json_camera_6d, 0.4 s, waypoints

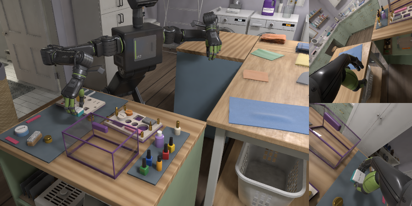R -344 28 1118, -2 87 49, -39 45 -80, 35, tips 15 22 124, 24 72 125, 6 72 125, -10 42 56, -22 42 51. L 321 -270 1460, -1 87 50, -18 -49 85, 32, tips 15 -23 124, 24 -70 125, 7 -70 125, -10 -41 66, -21 -39 60. Base. Camera 698, 1 -87 -50
{"right": {"position": [-0.344, 0.028, 1.118], "rotation": [0.920, 0.209, -0.332, -0.391, 0.448, -0.804], "gripper": 0.035, "thumb": [0.015, 0.022, 0.124], "index": [0.024, 0.072, 0.125], "middle": [0.006, 0.072, 0.125], "ring": [-0.010, 0.042, 0.056], "little": [-0.022, 0.042, 0.051]}, "left": {"position": [0.321, -0.270, 1.460], "rotation": [-0.984, 0.085, -0.159, -0.181, -0.488, 0.854], "gripper": 0.032, "thumb": [0.015, -0.023, 0.124], "index": [0.024, -0.070, 0.125], "middle": [0.007, -0.070, 0.125], "ring": [-0.010, -0.041, 0.066], "little": [-0.021, -0.039, 0.060]}, "base": [0.000, 0.000, 0.000]}

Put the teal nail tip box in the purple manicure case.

{"right": {"position": [-0.277, 0.003, 1.160], "rotation": [0.898, 0.231, -0.375, -0.440, 0.443, -0.781], "gripper": 0.020, "thumb": [0.015, 0.041, 0.119], "index": [0.023, 0.062, 0.123], "middle": [0.006, 0.063, 0.123], "ring": [-0.010, 0.043, 0.055], "little": [-0.021, 0.042, 0.051]}, "left": {"position": [0.320, -0.270, 1.460], "rotation": [-0.984, 0.083, -0.160, -0.180, -0.488, 0.854], "gripper": 0.032, "thumb": [0.015, -0.023, 0.124], "index": [0.024, -0.070, 0.125], "middle": [0.007, -0.070, 0.125], "ring": [-0.010, -0.041, 0.066], "little": [-0.021, -0.039, 0.060]}, "base": [0.000, 0.000, 0.000]}
